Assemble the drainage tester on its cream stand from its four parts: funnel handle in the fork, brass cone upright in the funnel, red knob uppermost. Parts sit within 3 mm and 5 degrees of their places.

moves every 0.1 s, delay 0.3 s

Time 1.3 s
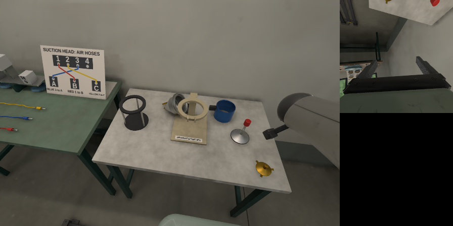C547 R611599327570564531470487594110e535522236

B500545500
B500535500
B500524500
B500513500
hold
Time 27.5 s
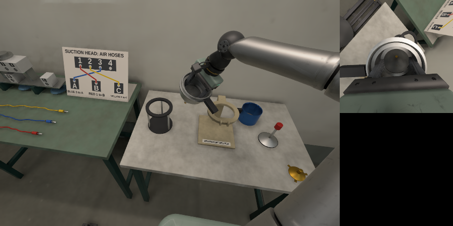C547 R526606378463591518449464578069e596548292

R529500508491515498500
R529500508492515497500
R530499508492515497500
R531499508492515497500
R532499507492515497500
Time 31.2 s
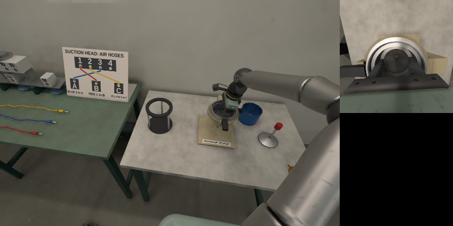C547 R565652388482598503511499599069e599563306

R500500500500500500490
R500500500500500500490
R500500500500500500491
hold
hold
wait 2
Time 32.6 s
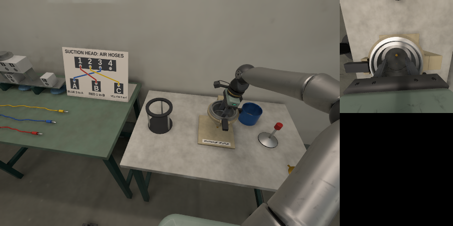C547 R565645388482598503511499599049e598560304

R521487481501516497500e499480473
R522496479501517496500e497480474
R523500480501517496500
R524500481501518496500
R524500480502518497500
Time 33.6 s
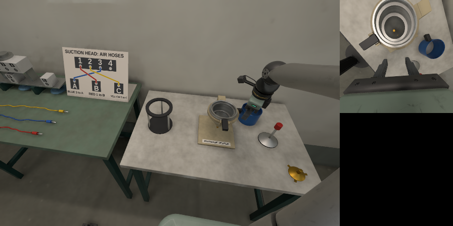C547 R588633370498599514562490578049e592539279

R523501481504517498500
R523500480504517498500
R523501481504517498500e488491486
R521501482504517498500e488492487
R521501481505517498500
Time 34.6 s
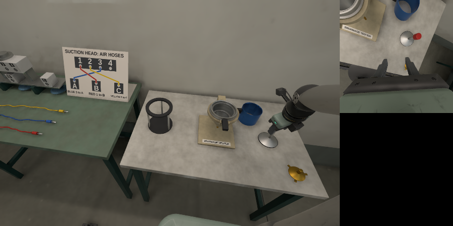C547 R612634349519595525595476519049e577528264

R518512484507517500500
R518514485507516500500
R517516486508516500500
R515518487508516500500
R515519487508516500500
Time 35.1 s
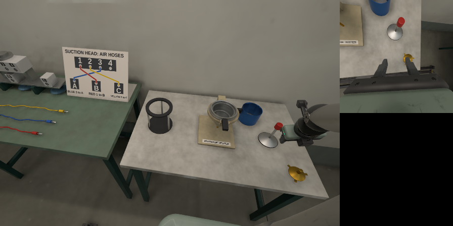C547 R623640340528591530596475485049e574526263

R514520488508515500500
R511517491507512500500
R508513493506510501500
R508511493505509501500
R509513492505509500500
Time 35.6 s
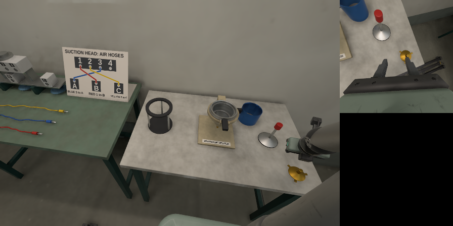C547 R630650333537586535587481455049e571528273

R511517491507512500500
R515521488508515500500
R516523486509516500500
R516523487509515499500
R516523488508514500500
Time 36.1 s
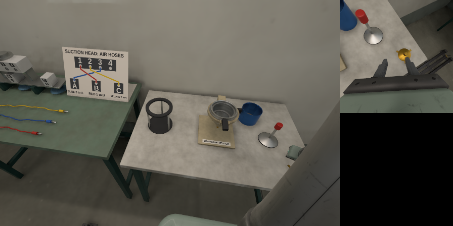C547 R636659329543582537576489436049e569533289

R514522491507512500500
R511517497504508500500
R507511501502504500500
R504505501
hold
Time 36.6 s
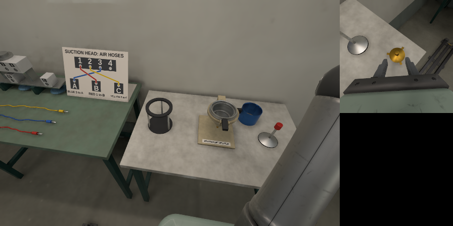C547 R644671324552577536559499419049e577543302

hold
R503505503
R506511506
R511517510
R514521512500499500500
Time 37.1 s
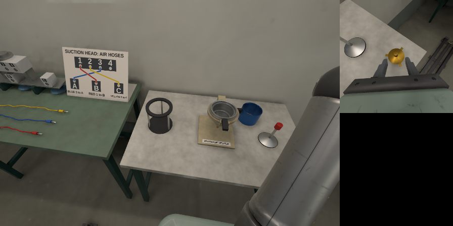C547 R646673325552577537558500418049e578545304

R514521511
R513518509
R509513507
R506508505
R503503502
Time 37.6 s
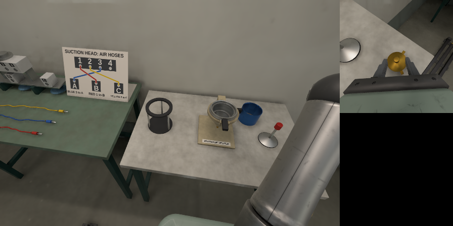C547 R652683330552577537558500419049e586555311

hold
hold
R500500500500500500460
R500500500500500500460
R500500500500500500467
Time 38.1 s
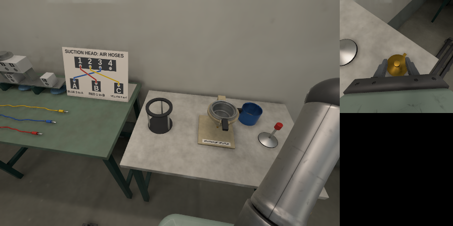C547 R654686332552577537558500419049e587558312

hold
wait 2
R500492500e495494498
R500482500
R498470502500499500500
R494461504500498500500
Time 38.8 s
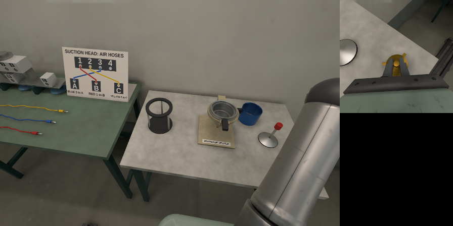C547 R654685331552577537558500419017e586557312

R486455509500495500500
R479454514500493500500
R476455516500492501500
R476455517499491501500
R475455517499490501500
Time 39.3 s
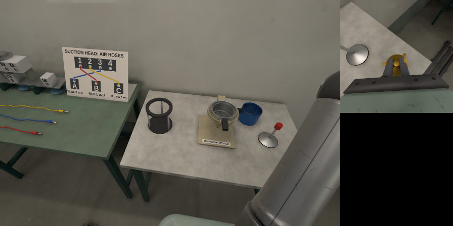C547 R650666334550577539562499422017e576540298

R474457519500490501500
R478466516500492500500
R483475513500494500500
R484480513500495500500
R484479512501495500500
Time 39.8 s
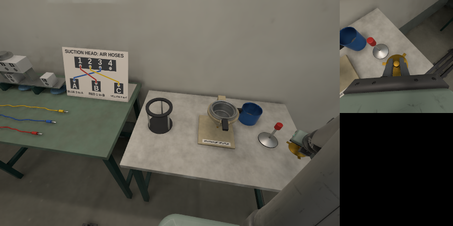C547 R636643344541579546575500433017e569527274

R474478518500493501500
R466475524500490500500
R459479528501489500500
R455486530501489500500
R455493531500490500500
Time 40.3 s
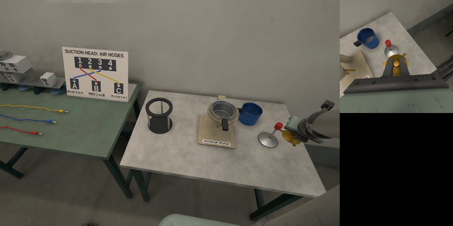C547 R624631352535579550582499443017e569525262

R454497532500491500500e497501513
R453500532501491500500
R454500532502490500500
R454499532501490500500
R455498531501491500500
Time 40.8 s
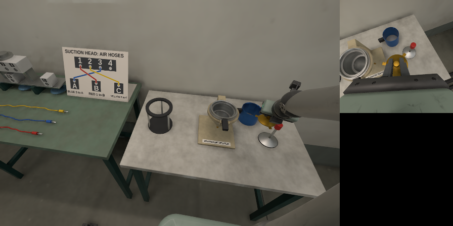C547 R600626368525579556591499459017e566525267

R458498530502491500500
R460500528501491500500
R469505521501493500500
R478511514501496500500
R487511507501498500500e496504513
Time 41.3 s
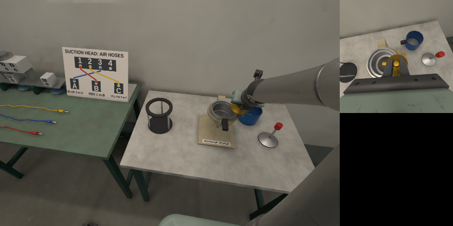C547 R575626386515578561597500477017e565527278

R495509502
R500505499
hold
hold
R499505498
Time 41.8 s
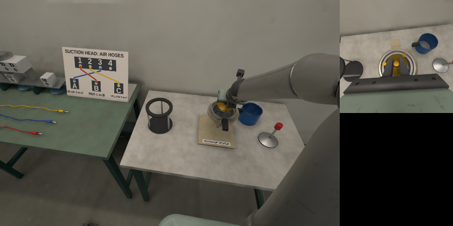C547 R566631391511577563598500482017e563529284

R499512498499499499500
R500516499
R501519499500500500500
R500521498
R499522498
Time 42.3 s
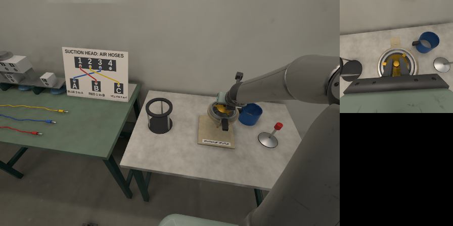C547 R566635391512577562599499483017e561530287

R501520499
R500518500
R499513500
R500506500
R500502500
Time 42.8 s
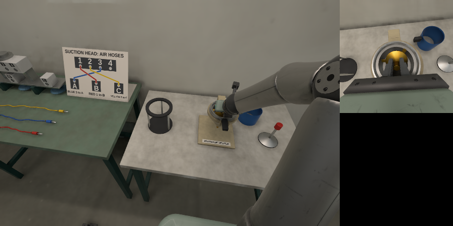C547 R566646390512577562598499483017e567534294

R500500500
hold
hold
R500499500500500500515
hold
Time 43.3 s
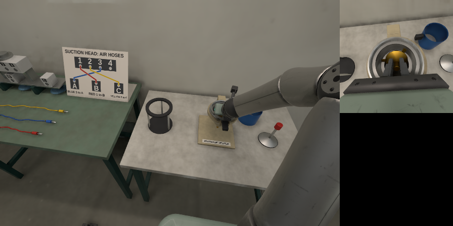C547 R566649390511578562599499483017e569536295

hold
hold
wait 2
R499495495
R498488490
R497478483
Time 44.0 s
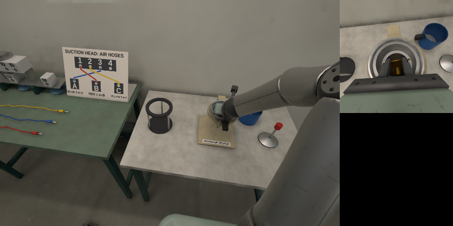C547 R566649390511577562599499483032e569535295

R498472480
R504475486500501500500
R512483495500502500500
R517487500500502500500e499497490
R520485501500502500500e513499490
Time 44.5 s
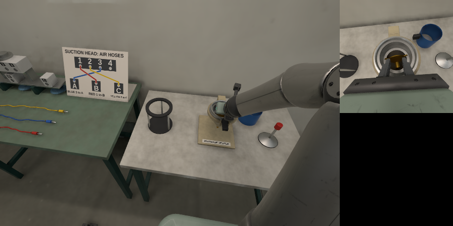C547 R566638383512577562598499483032e558527283

R531485506500503500500
R542487513500504500503
R548490515501504500500
R548492516501504500503
R548500516501505500500
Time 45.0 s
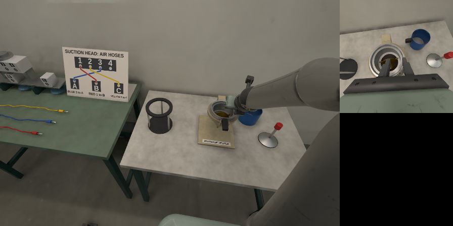C547 R579630384515577562597499477034e567528279

R548509516501505499500
R543520515501505499500
R538530514501505500500
R533537513501505500500
R531540511502505499505
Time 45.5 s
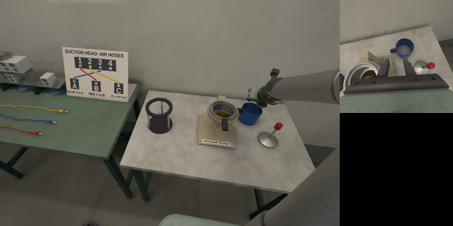C547 R605631393520576561595499469038e582536285

R528542510502505499500
R526541509501505499500
R523536510501504499497
R518529511501503499500e489525533
R512521509e494519522
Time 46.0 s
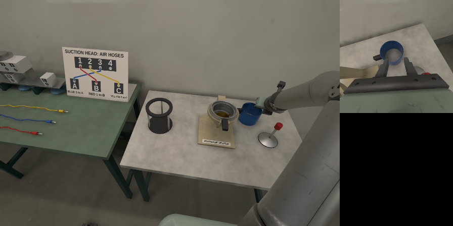C547 R623653400526575561592500460043e580548307

R506512507
R503505503
hold
R499500500
hold
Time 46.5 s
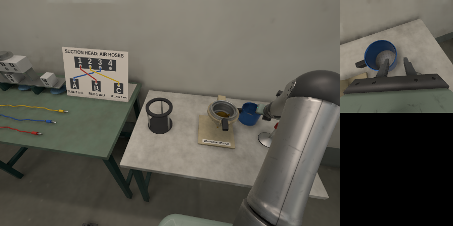C547 R630665404529574560590500457040e578557317

R499499499
R498494495
R495487491
R489478487498500501500
R484472486495499501500
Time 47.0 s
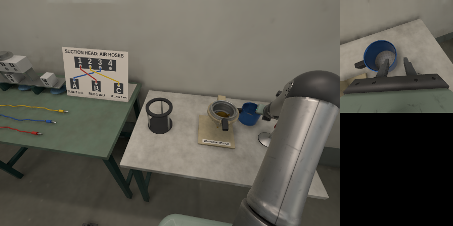C547 R630665404529574560590500457040e577556316

R486472490494497501500e538486454
R486475495494496501500e533494464
R485477497493496502500e521496475
R483476496492496502503e512496481
R475472494489495502500e507495483
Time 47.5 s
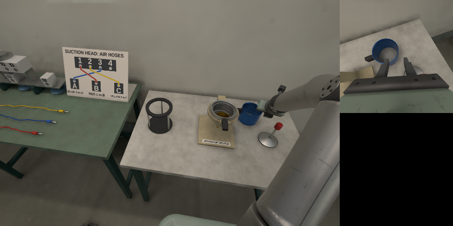C547 R623652398527579556591498459040e589547298

R468468492486494503495
R464469491485493503500
R462475492485493503493
R457483491485493504500
R453491490486493505497
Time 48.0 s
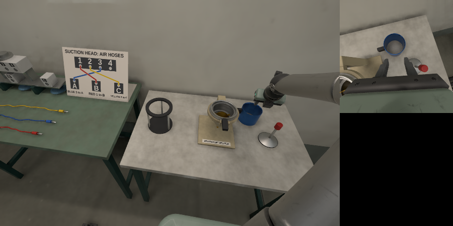C547 R610636395519589541595494469036e591543290

R451497490486492505500
R449501490487492504500e493504514
R450502490487493504500e494505515
R456503490488494505500
R466508492491495504500
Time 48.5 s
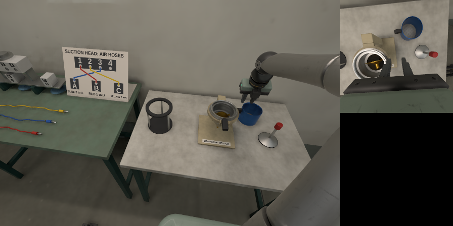C547 R585630389508598517599495485029e586543294

R478511494494497503503
R488511497
R496509499499499501496
hold
R500501500500500500500
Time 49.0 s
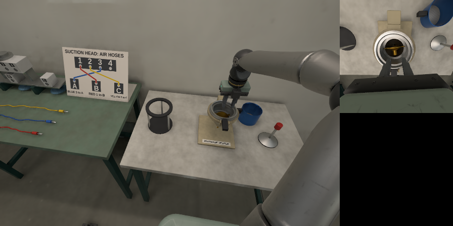C547 R566633384500600501600500494032e584546301

hold
hold
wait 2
R500507499501500500496
R500516498502500499500
R500523498502500499500
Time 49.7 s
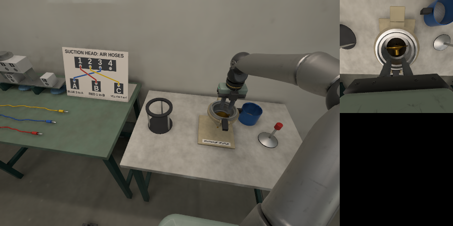C547 R565635384500600501600500495028e584546301

R499526498502500500500
R500527498e507509505
R500524499501500500500
R501518500
R500511501
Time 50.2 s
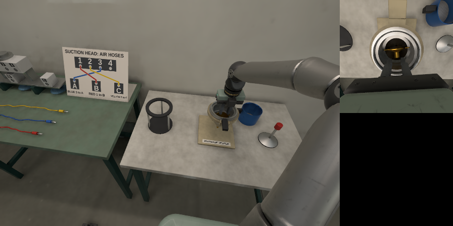C547 R565646383501600504600500495024e585549303

R500506500
R500502500
hold
hold
R500504501
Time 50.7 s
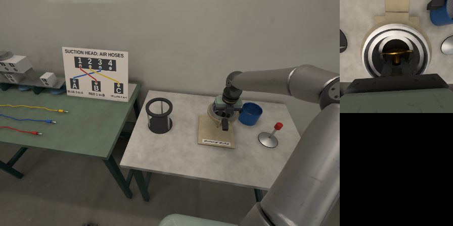C547 R565653383501600504600499495024e586551305

R501508501
R501509501
R500509500
R500509500
R501507500
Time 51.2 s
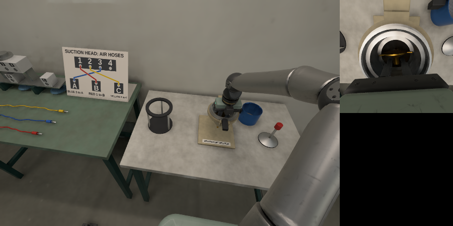C547 R566656384501600504600500495024e586552306

R501503499
hold
R500500500
R500500501500500500476
hold
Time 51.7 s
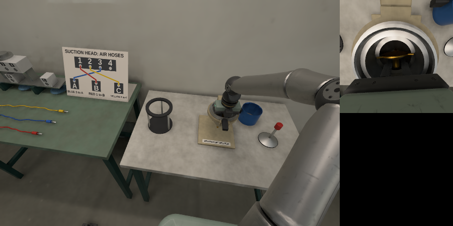C547 R566659383501600504600499495024e587553307

hold
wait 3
R500494500
R500487500
R499478500500500500500
R499472500e499491491
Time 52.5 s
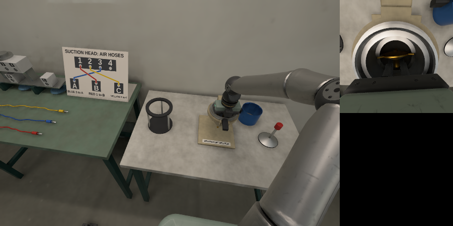C547 R566659384501600504600500495017e587553307

R500466500
R501462501
R501460501
R502460500
R502460499500499499500
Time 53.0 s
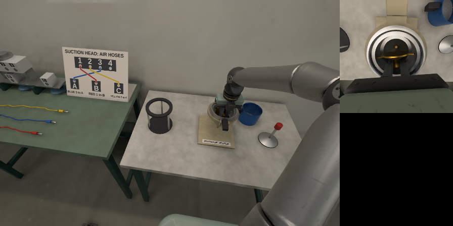C547 R566644384501600504600499495017e585547301

R504463496500496499500e496490487
R510477491500491497500e501492485
R517492486501487494500
R519499484501484493500
R519500483500484493500
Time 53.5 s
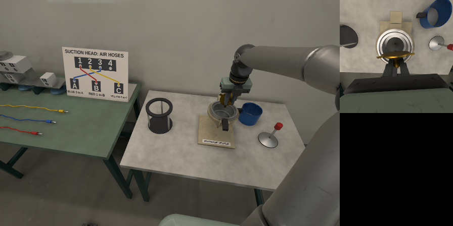C547 R567624382502600504600498500017e582541294

R519500484499484494500
R519500485499484494500
R518500485499484493500
R516499485499484493500e500494485
R516498486499484493500
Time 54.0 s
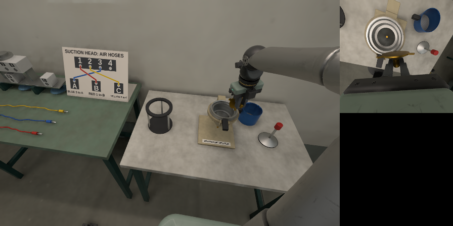C547 R578624374513599506595486529017e583536285

R516498487499485493500
R515498488498485493500
R514499489498484493500
R515500489498484493500
R514502489497485493500
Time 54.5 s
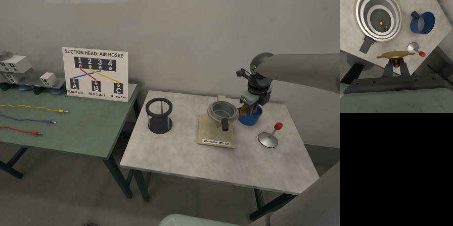C547 R587624366524597509579475557017e582533277

R513506490497485492500
R512508491497485492500e501499494
R512511490496485493500
R512515490495485493500
R511517491495486492500
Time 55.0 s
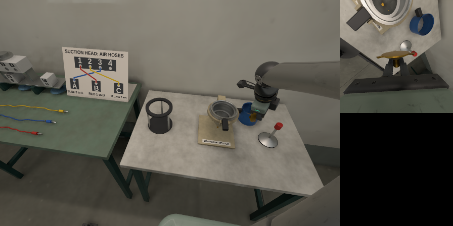C547 R595626360534593513554469579017e580531272

R511518491495486492500
R511521492495486492500
R510523492495486492500
R508526492494486492500
R508528492493486491500e513511513
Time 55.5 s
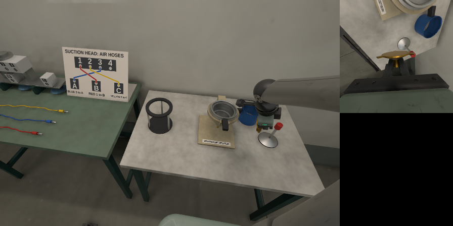C547 R602635355544589515525472593017e583532273

R508528493494486491500e515513514
R509528493494487492500
R509528492493487492500
R509528493493486492500
R509529493494486492500
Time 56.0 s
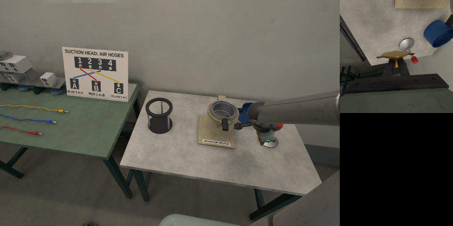C547 R607651351554582518495481598017e589538280

R509530494494487492500e519523516
R507531495495490493500e521526517
R505530496497493495500
R502524498498496498500
R500516498
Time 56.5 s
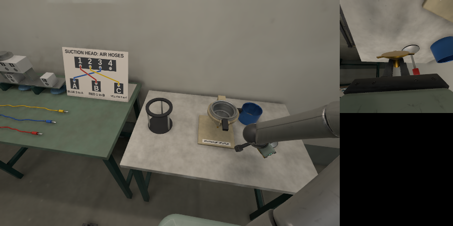C547 R613668347561576523469496595017e599550290

R499507499500500500500
hold
hold
hold
R500505499
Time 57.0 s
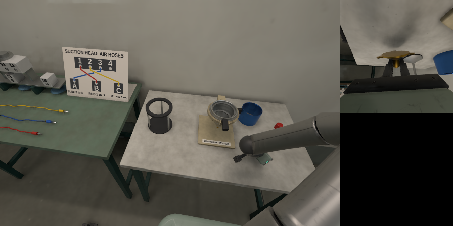C547 R614678347562575524464500593017e603557294

R499510499500500500506
R496510498
R493507497
R491506496
R491507496
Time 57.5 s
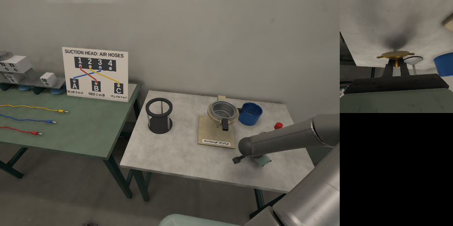C547 R613681346562575524464500593017e604559296

R490508496
R491507496
R492506497e504508504
R494505498
R497503499
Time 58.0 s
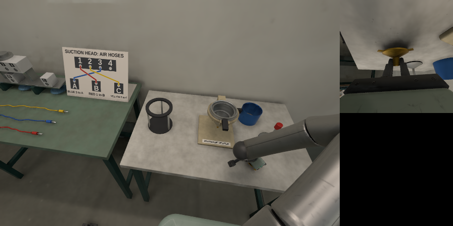C547 R608685344562575524464500593018e605563300

hold
hold
hold
R499500500500500500490
hold
hold
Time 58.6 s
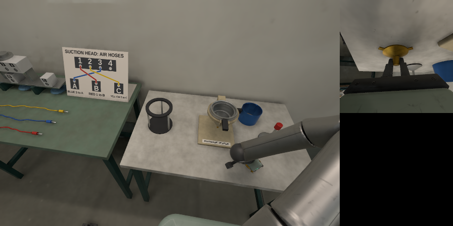C547 R606686344562575524464500593017e606565301

hold
R500495500
R500488500
R499477501
R498467502500499500500
R497459505e479464478
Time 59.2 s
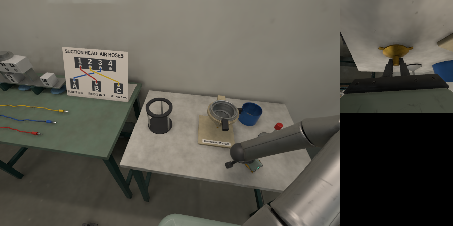C547 R606685344562575524464500593017e605563300

R494453509500498500500e474463475
R491450512
R490449512500498499500
R489450514500497499500
R488451516500497500500e467473476
